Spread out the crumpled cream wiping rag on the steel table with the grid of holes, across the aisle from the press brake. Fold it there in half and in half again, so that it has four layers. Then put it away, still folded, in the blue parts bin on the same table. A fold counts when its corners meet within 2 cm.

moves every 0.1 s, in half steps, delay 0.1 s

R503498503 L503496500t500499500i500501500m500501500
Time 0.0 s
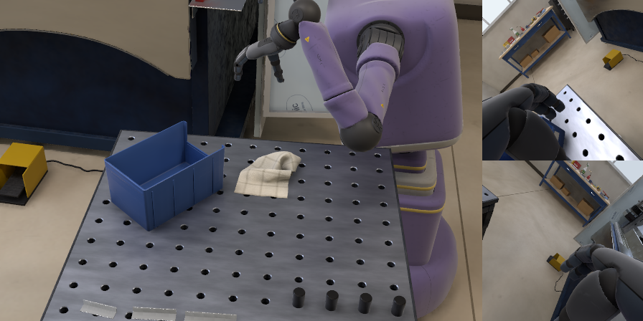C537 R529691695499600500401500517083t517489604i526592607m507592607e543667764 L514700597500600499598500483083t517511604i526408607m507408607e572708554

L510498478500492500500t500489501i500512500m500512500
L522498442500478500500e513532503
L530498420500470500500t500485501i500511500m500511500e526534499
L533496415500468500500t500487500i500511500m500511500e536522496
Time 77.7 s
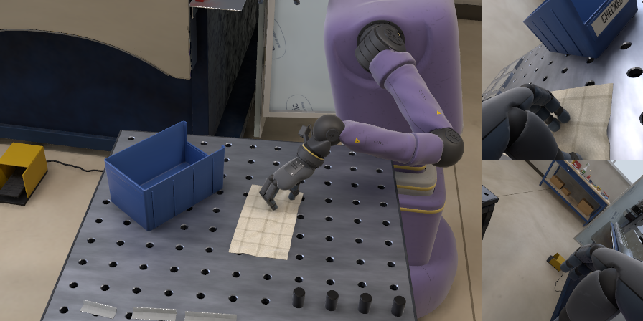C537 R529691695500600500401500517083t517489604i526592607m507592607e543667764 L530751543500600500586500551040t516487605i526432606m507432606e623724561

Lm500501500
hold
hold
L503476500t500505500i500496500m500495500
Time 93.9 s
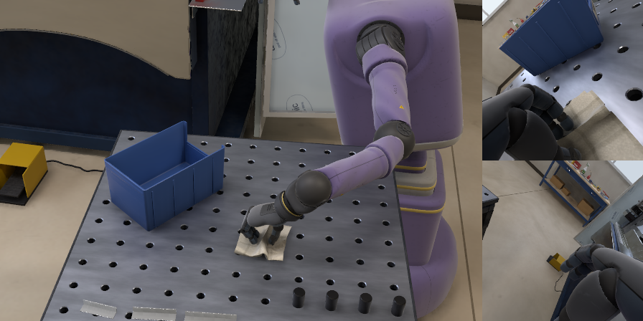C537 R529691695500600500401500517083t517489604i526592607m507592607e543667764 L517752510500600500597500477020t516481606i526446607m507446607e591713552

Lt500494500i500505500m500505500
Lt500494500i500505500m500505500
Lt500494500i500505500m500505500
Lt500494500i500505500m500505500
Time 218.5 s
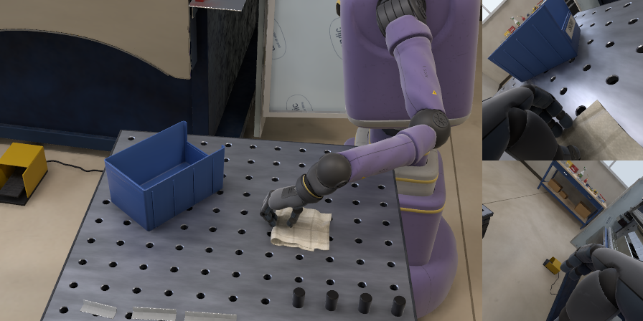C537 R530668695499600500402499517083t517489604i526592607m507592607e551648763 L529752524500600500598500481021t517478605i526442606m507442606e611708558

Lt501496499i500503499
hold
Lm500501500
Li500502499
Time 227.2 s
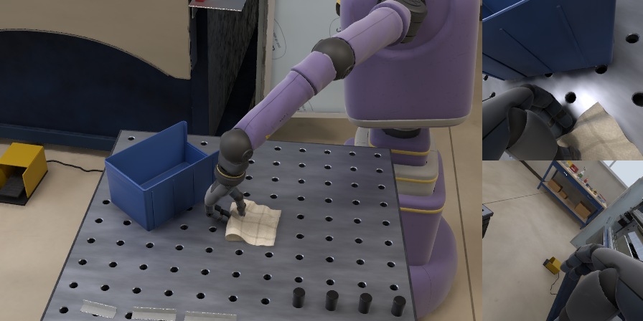C537 R529668695499600500402499517083t517489604i526592607m507592607e551648763 L501749526546589494588454488026t517480606i526439607m507439607e553669566

L506448500e518476489
L517440493499494502500e538468478
L529444485498486506500
L533450484498480509500
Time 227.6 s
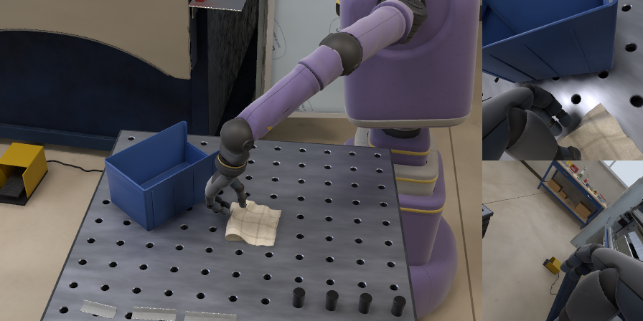C537 R529668695499600500401499517083t517489604i526592607m507592607e551648763 L502741525545589494588454490026t517480606i526439607m507439607e558664563

L536458484499480507500
L534462482499480507500
L534464482499480507500e543474487
L537462482498480509500e540468490
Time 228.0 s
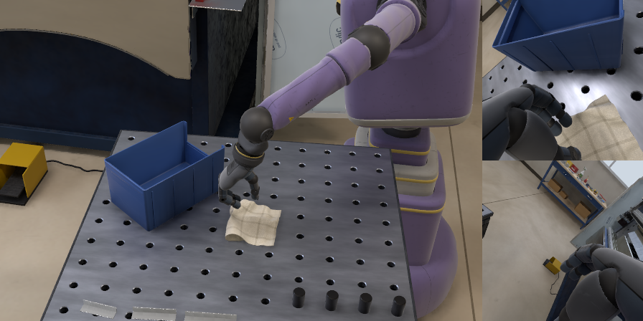C537 R529668695499600500402499517083t517489604i526592607m507592607e551648763 L508733521540592499592460503026t517480606i526439607m507439607e571657557

L537460482498480509500e539466495
L540458479499478510500e538462499
L547452474498474511500e547460498
L552446471498470511500e552460501
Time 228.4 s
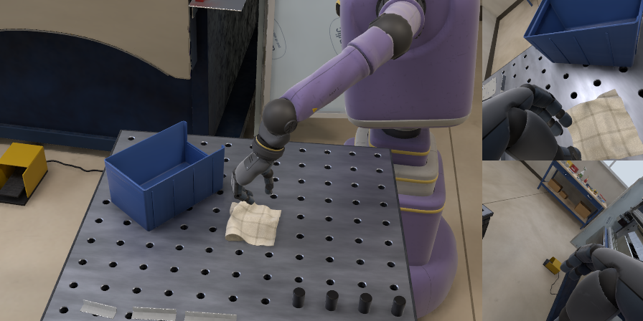C537 R529668695499600500402499517083t517489604i526592607m507592607e551648763 L515725517533594504593467518026t517480606i526439607m507439607e580649556

L555448471498470511500e554464502
L555448471498470511500e554466505
L552448471498468511500e549466511
L544458477499474510500e537476509
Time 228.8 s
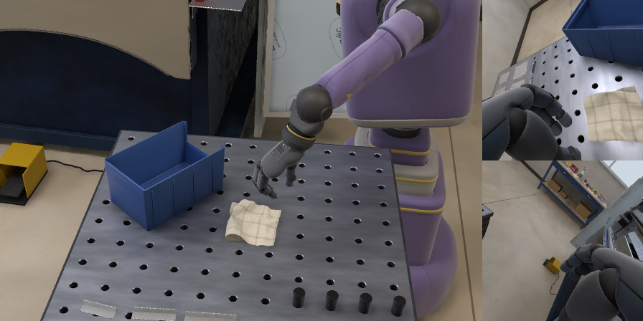C537 R529668695499600500401499517083t517489604i526592607m507592607e551648763 L526714511523597509589476539026t517480606i526439607m507439607e593640556

L523476489499488504500e519492503
L507492498
L500498503500500500500
hold
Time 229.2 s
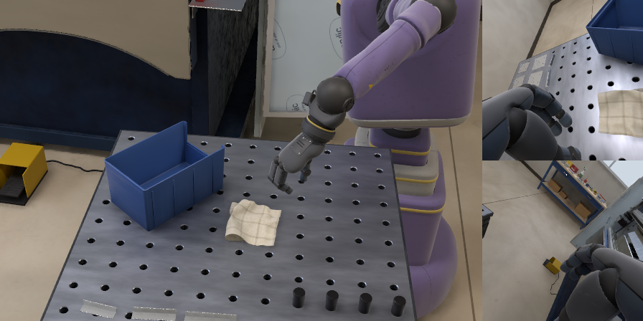C537 R529668695499600500402499517083t517489604i526592607m507592607e551648763 L531709507517598510584480550026t517480606i526439607m507439607e599637558

L499506507499506502500t500498500i500501500m500501500
L494526516498520506500t500495499i500504499m500502499
L489544525498530509500t500498500i500501500m500501500
L487550526499532510500t500496499i500503499m500502499
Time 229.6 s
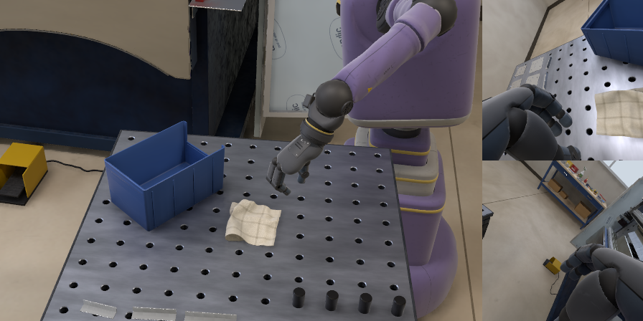C537 R529668695499600500401499517083t517489604i526592607m507592607e551648763 L530712509516598508588482544023t517479605i526440606m507440606e600639557

L487550526499532510500t500500501i500501500m500500501
L487548526496532510500t500497500i500503500m500501500
L487548526496532510500t500497500m500501500
L487548526499532510500t500501500i500501500m500501500
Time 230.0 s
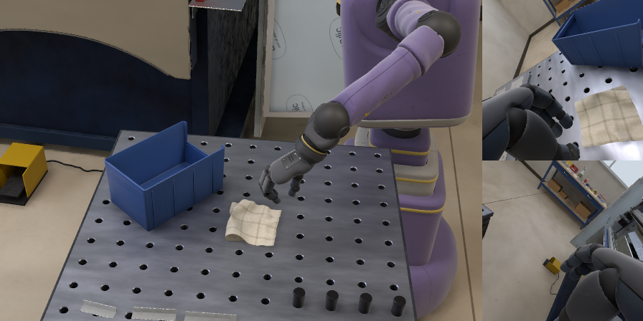C537 R529668695499600500402499517083t517489604i526592607m507592607e551648763 L526724514510599504597489521019t517477605i526442606m507442606e602648553

L487548526499532510500
L487550526498532509500
L489550522498530509500
L491550519498524509500
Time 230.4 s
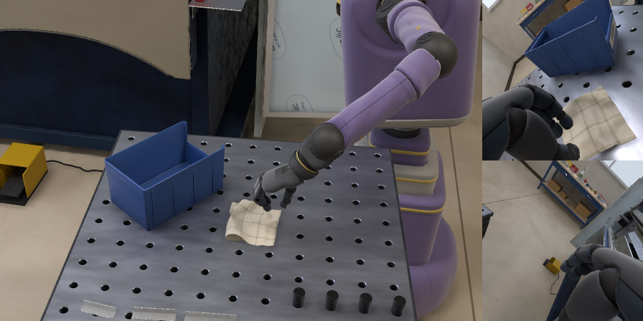C537 R529668695499600500401499517083t517489604i526592607m507592607e551648763 L523735520504600501600496496019t517477605i526443606m507443606e602659550

L495550514498518506500
L499550507
L500544503
L502534501e487526499
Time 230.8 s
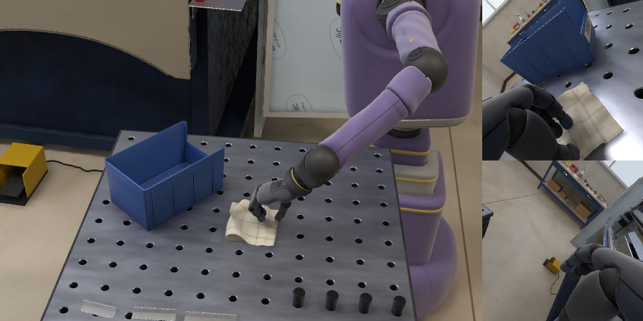C537 R529668695499600500402499517083t517489604i526592607m507592607e551648763 L521747523500600500598500483019t517477605i526443606m507443606e598667549

L503522503
hold
Li500498501
hold
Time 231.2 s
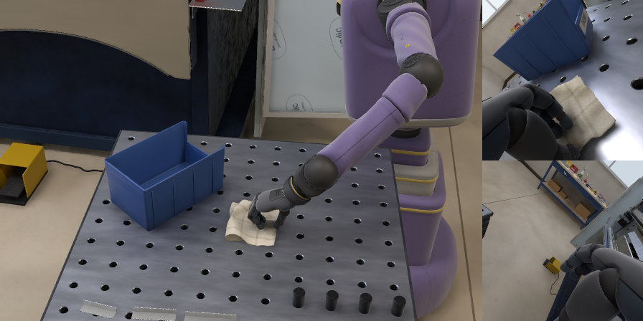C537 R530668695499600500402499517083t517489604i526592607m507592607e551648763 L520751523499600500599501483018t517477605i526444606m507444606e597670549

Li500497502
Lt500495500i500503501m500503501
L504504501
L504502501i500503501m500503501
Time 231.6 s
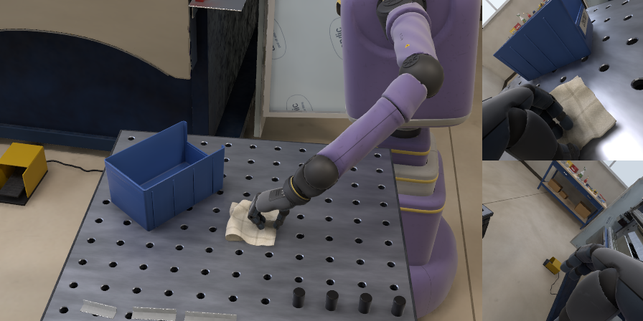C537 R529668695499600500402499517083t517489604i526592607m507592607e551648763 L520751523499600500599501483015t517475606i526445606m507445606e597670549

L507502501t500496500i500504501m500504501
Lt500496500i500504500m500504500
L507502501t500496500i500504500m500504500
Lt500496500i500504500m500504500
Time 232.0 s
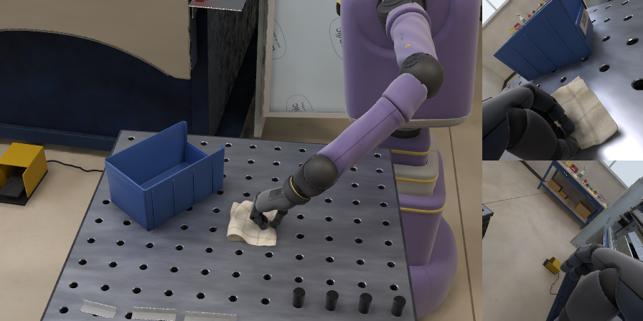C537 R529668695499600500401499517083t517489604i526592607m507592607e551648763 L520751523499600500599501483005t517471606i526450606m507450606e597670549

L504500501t500495500i500504501m500504501
Lt500495500i500504501m500504501
L506500502t500495500i500504500m500504500
Lt500493500m500505500
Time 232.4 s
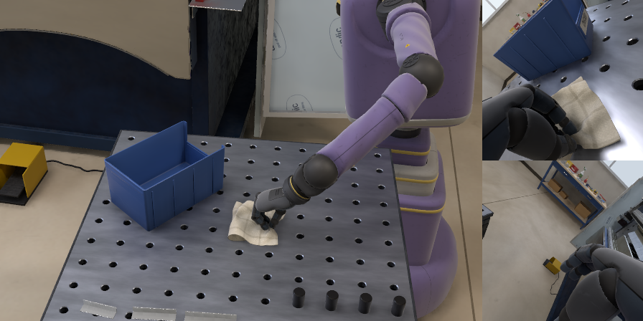C537 R529668695499600500401499517083t517489604i526592607m507592607e551648763 L520751523499600500599501483000t517468606i526455607m507455607e597670549

Lt500495499i500502499m500501499
Lt500491497i500505498m500504499
Lt501488496i500508497m500506498
hold
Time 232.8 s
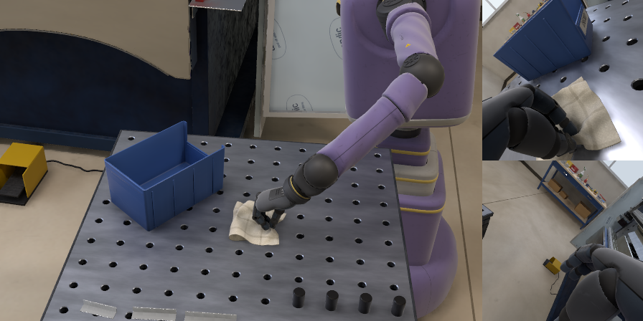C537 R529668695499600500401499517083t517489604i526592607m507592607e551648763 L520751523499600500599501483000t517467607i526455607m507455607e597669549

hold
hold
L504480501
L500456503
L495440503t501488497
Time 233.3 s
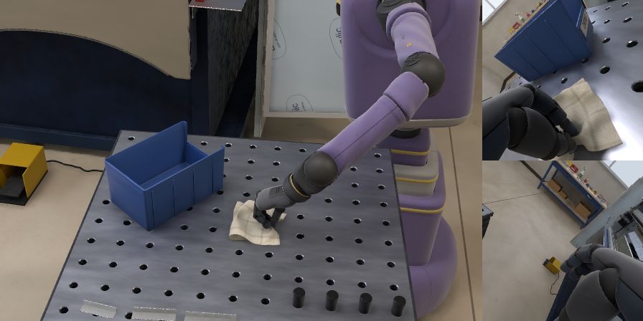C537 R529668695499600500402499517083t517489604i526592607m507592607e551648763 L520748523500600500599500483000t517468607i526456607m507456607e598669549

L490438505
L483436507
L481440507
L489462504
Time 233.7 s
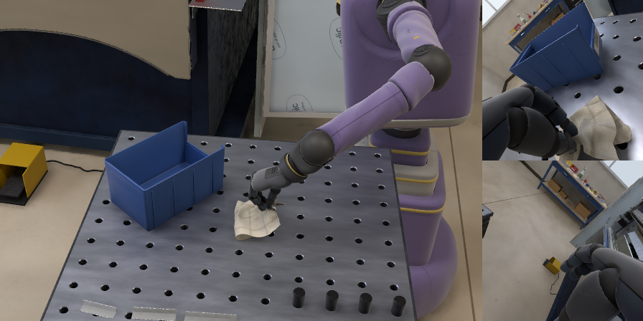C537 R529668695499600500402499517083t517489604i526592607m507592607e551648763 L517736524500600500599500483000t517467607i526456608m507456608e600665549

L499484502502500501500
Lt501489497
hold
hold
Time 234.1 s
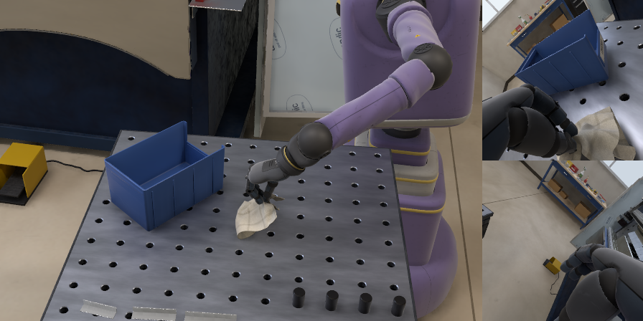C537 R529668695499600500402499517083t517489604i526592607m507592607e551648763 L516733524500600500599501483000t517467607i526456608m507456608e600664549

hold
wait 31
L503494503
L513474501
L524456497
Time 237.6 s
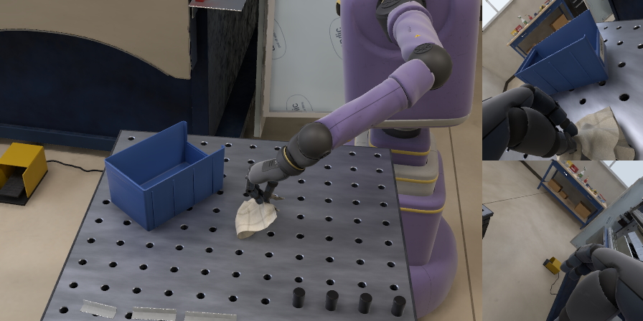C537 R529668695499600500402499517083t517489604i526592607m507592607e551648763 L516733524499600500599501483000t517468607i526456608m507456608e600664549

L537452495
L546460496
L562474493500498500500
L576484492500494500500
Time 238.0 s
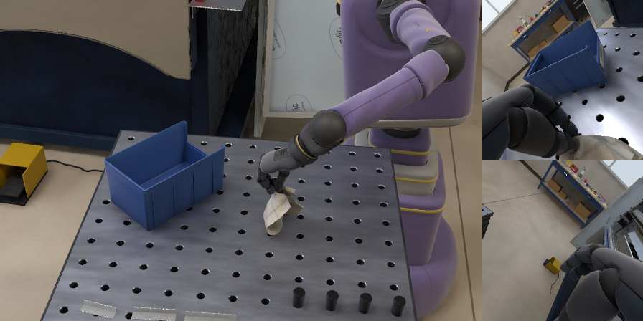C537 R529668695499600500402499517083t517489604i526592607m507592607e551648763 L523724522499600500599501483000t517468607i526456608m507456608e608659550

L583490491500494500500
L586492490500494500500
L586494490500494500500
L585494492501494498500
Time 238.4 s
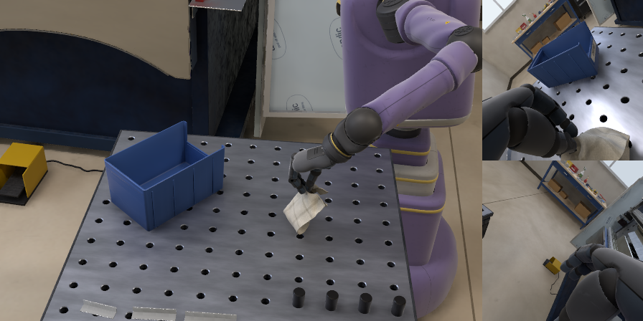C537 R529668695499600500402499517083t517489604i526592607m507592607e551648763 L540722520500600500599500487000t517468607i526456608m507456608e622655553

L585494492501494498500
L580494491500494500500
L551496494
L518496500
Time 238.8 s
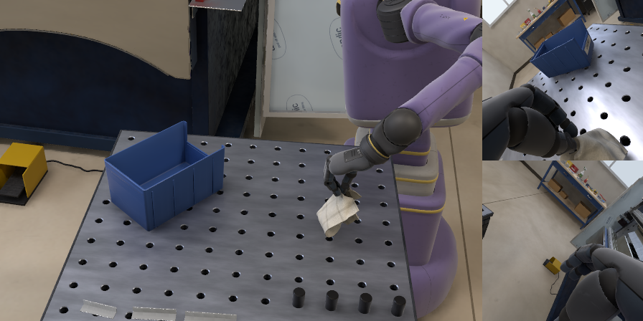C537 R529668695499600500402499517083t517489604i526592607m507592607e551648763 L558721518500600500600500492000t517468607i526456608m507456608e635654558

hold
hold
hold
hold
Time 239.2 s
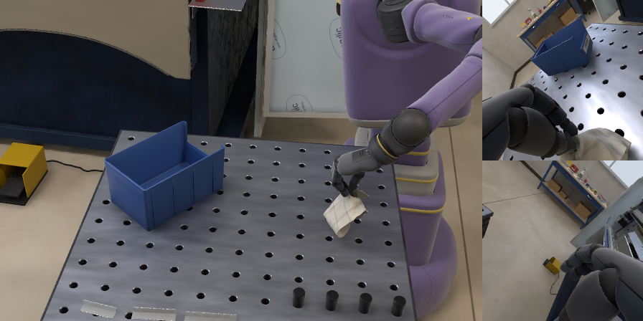C537 R529668695499600500402499517083t517489604i526592607m507592607e551648763 L560721518500600500600500492000t517467607i526456608m507456608e636654559

hold
L502498501
L499498502499500492500
L494498500497500479500
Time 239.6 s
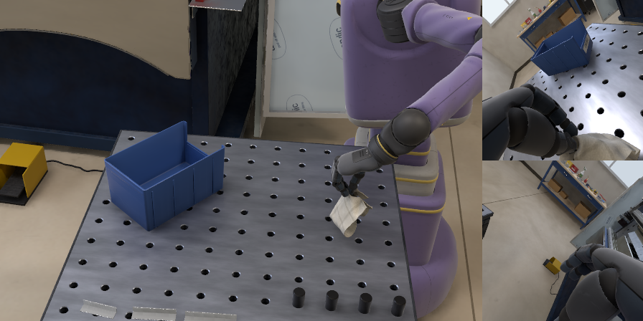C537 R529668695499600500401499517083t517489604i526592607m507592607e551648763 L560721518500600500600500492000t517468607i526456608m507456608e636654559

L489500504497500470500e443458489
L489502504498500469500e436460491
L489502504498500469500
L486502504497500468500
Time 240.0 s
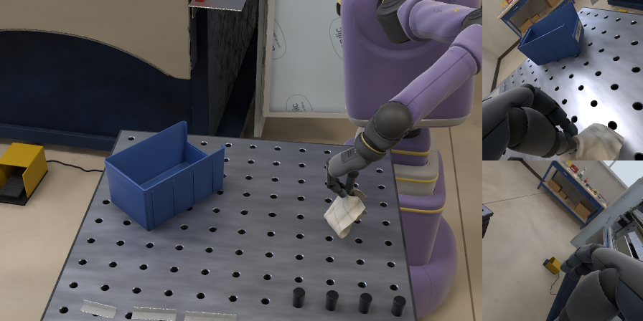C537 R529668695499600500402499517083t517489604i526592607m507592607e551648763 L558722518520598499598480492000t517467607i526456608m507456608e626647557

L483506504497500468500
L476512506498500469500
L468514506498500469500
L459516507497500470500
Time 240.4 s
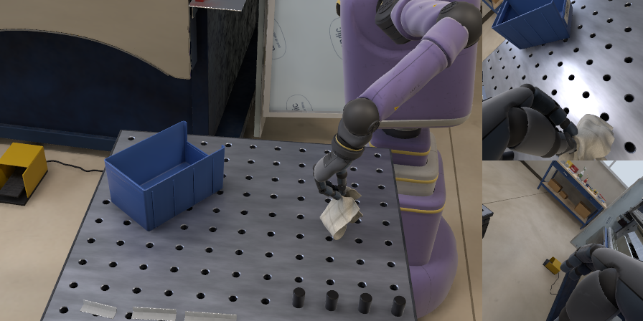C537 R529668695499600500402499517083t517489604i526592607m507592607e551648763 L555724518543590497590457493000t517467607i526456608m507456608e611643555

L454516510497500479500
L451514510
L448508510500500497500
L445506511
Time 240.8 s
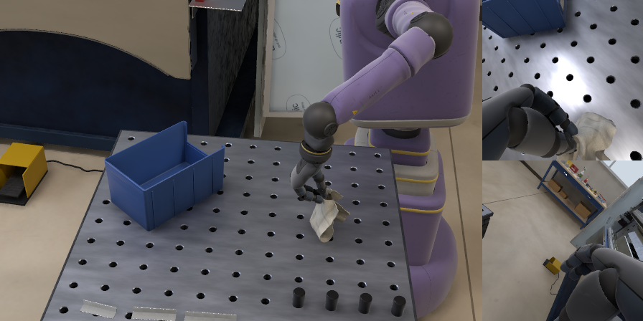C537 R529668695499600500402499517083t517489604i526592607m507592607e551648763 L545728520556582496582443494000t517467607i526456608m507456608e597649553

L458506508
L482502505
hold
hold
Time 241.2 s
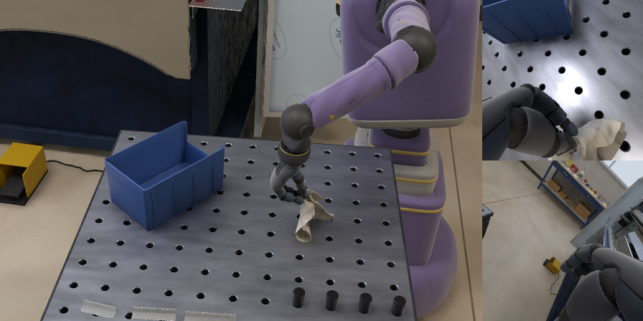C537 R529668695499600500401499517083t517489604i526592607m507592607e551648763 L536730521557582496582443494000t517467607i526456608m507456608e592655551

L503496500
hold
hold
L503496503
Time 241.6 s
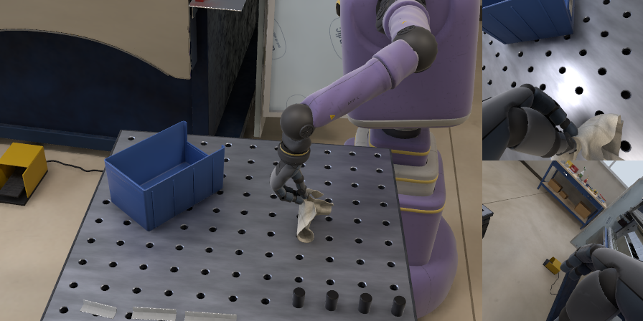C537 R529668695499600500402499517083t517489604i526592607m507592607e551648763 L536730521557582496582443494000t517467607i526456608m507456608e592655551

hold
hold
L482510505
L461522508
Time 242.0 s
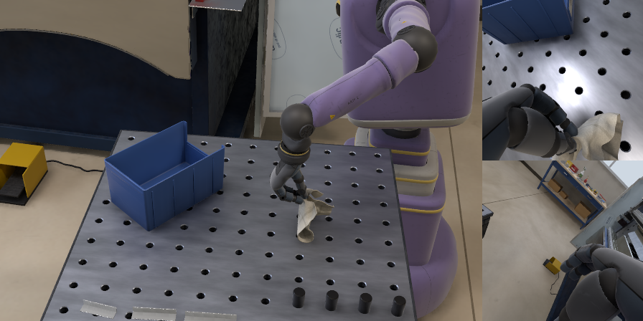C537 R529668695499600500402499517083t517489604i526592607m507592607e551648763 L536730521557582496582443494000t517467607i526456608m507456608e592655552

L455532508500502503500
L458532508
L464532508500500506500
L466534508501500508500
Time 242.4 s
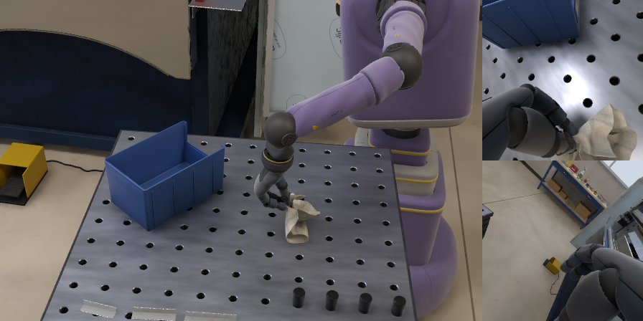C537 R529668695499600500401499517083t517489604i526592607m507592607e551648763 L527736522556583496583444494000t517467607i526456608m507456608e585666551

L469532508501500508500
L469532508501500508500
L472530507499500510500
L476526506499500507500
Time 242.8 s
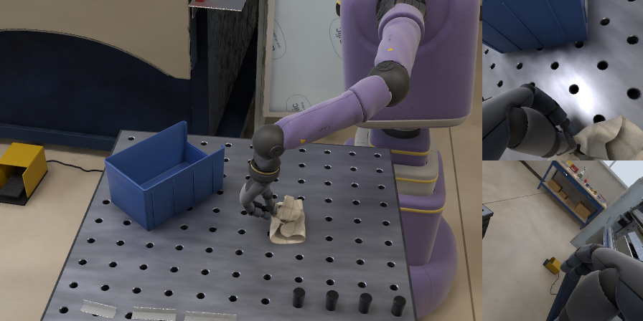C537 R529668695499600500401499517083t517489604i526592607m507592607e551648763 L519745523551586497586449493000t517467607i526456608m507456608e581677552

L486512504500500506500
hold
L504496501
hold
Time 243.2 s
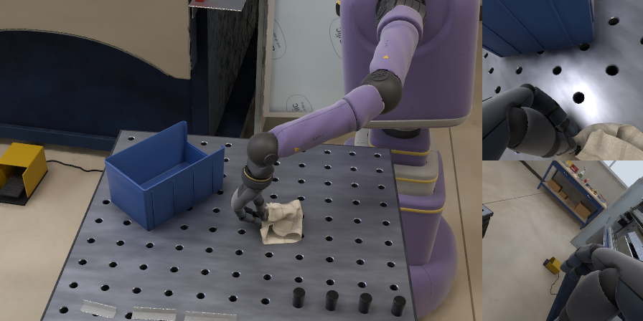C537 R529668695499600500402499517083t517489604i526592607m507592607e551648763 L515749524547588497588453493000t517467607i526456608m507456608e579682553

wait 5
Lm500505498
Lt501493498i500503498m500501499
Lt500502499i500494499m500493499
Lt500510498i500487499m500491498
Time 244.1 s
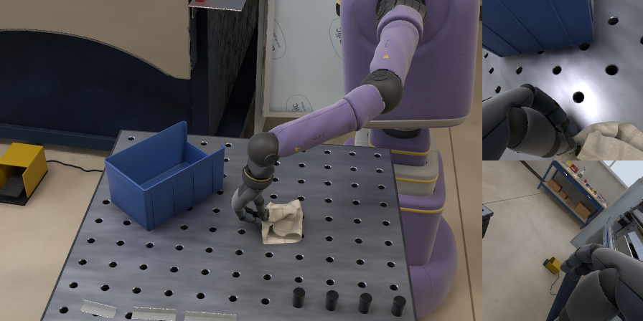C537 R529668695499600500402499517083t517489604i526592607m507592607e551648763 L515749524547588497588453493000t517467607i526456608m507456608e579681553

Lt500512498i500486499m500487499
Lt500510499m500490500
Li500495500m500495500
hold
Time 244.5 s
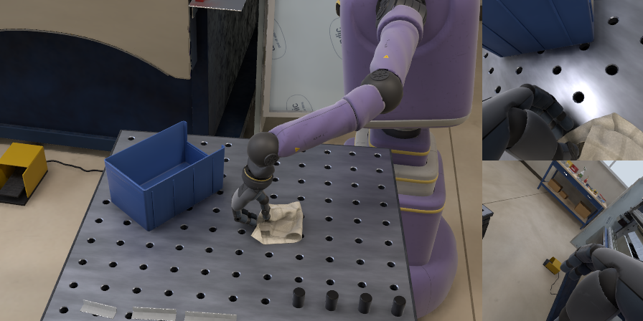C537 R529668695499600500402499517083t517489604i526592607m507592607e551648763 L515749524547588497588453493019t516477605i526443606m507443606e579681553

hold
hold
L503494503
L499474504
L495448503
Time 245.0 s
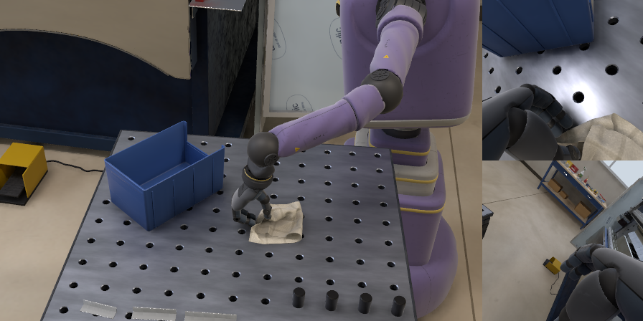C537 R529668695499600500402499517083t517489604i526592607m507592607e551648763 L515749524547588497588452493022t517479605i526441606m507441606e579681553

L501434496499496504500
L516428488499492510500
L538426478498486514500
L553426470498482517500
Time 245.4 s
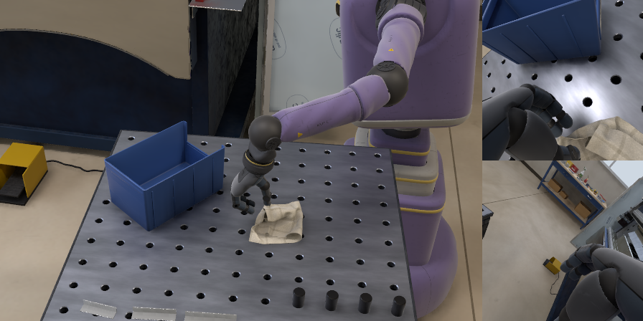C537 R529668695499600500401499517083t517489604i526592607m507592607e551648763 L515736523544590498589456496022t517479605i526441606m507441606e582674551

L561424464498480520500
L566422462499478523500
L568422459500476524500
L568422459499476523500
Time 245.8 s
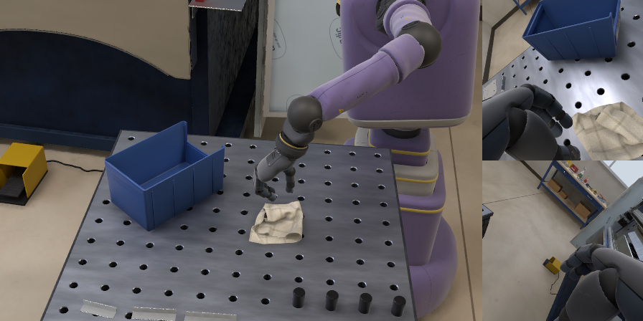C537 R529668695499600500402499517083t517489604i526592607m507592607e551648763 L526720515531595502595469510022t517479605i526441606m507441606e596651552

L551442473500484516500
L525472490
hold
L500498500500500500500
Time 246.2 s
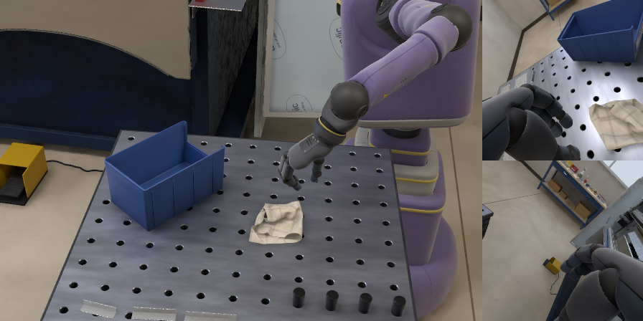C537 R530668695499600500401499517083t517489604i526592607m507592607e551648763 L536709509519598504596481522022t517479605i526441606m507441606e607644554

hold
L503496503
Le507518492
Le512530489
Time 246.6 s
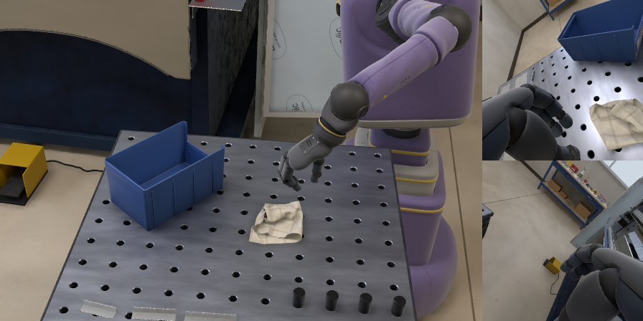C537 R529668695499600500401499517083t517489604i526592607m507592607e551648763 L536709509519598505596481522022t517479605i526441606m507441606e607644554

L504498501e509532489
Le508532491
Le507530492
Le505532491
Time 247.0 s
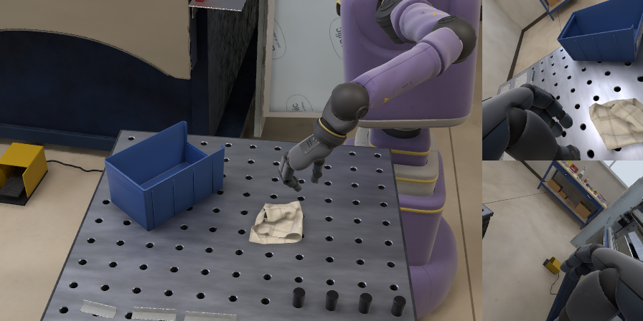C537 R529668695499600500402499517083t517489604i526592607m507592607e551648763 L536709509519598504596481522022t517479605i526441606m507441606e610651552

L503498503e504534493
L503498503e501532493
Le501532493
Le498530493
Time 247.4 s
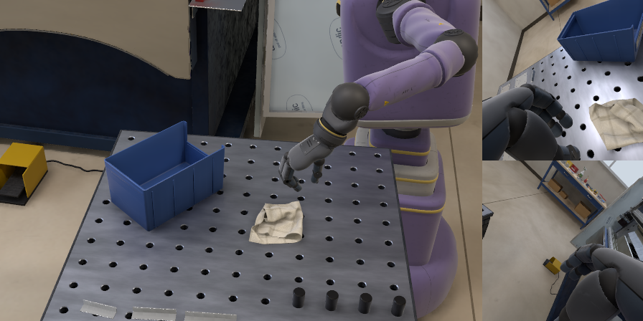C537 R529668695499600500402499517083t517489604i526592607m507592607e551648763 L536709509519598504596481522022t517479605i526441606m507441606e612657551

L503498503e497530495
Le495522496
hold
hold
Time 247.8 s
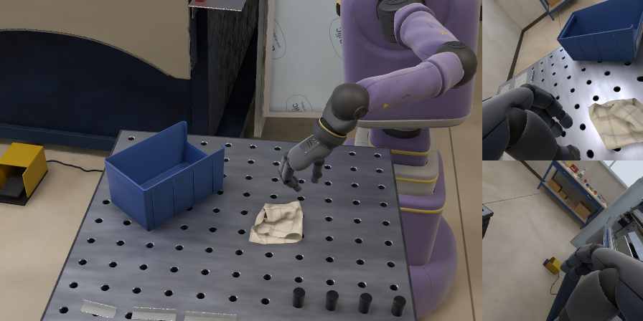C537 R529668695499600500402499517083t517489604i526592607m507592607e551648763 L536709509519598504596481522022t517479605i526441606m507441606e613663550

L499510507499486502500t500503500i500496500m500496500
L495522514496470502500t500514500i500486500m500486500
L493526517496464502500
L491526519497464503500
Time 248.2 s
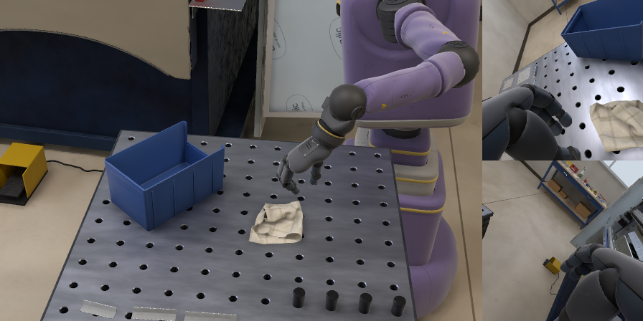C537 R529668695499600500402499517083t517489604i526592607m507592607e551648763 L535712510518598505593482532031t516483605i526436607m507436607e615662550

L493526517496466505500
L494526519496466505500
L494526519496466505500
L491526519496466505500
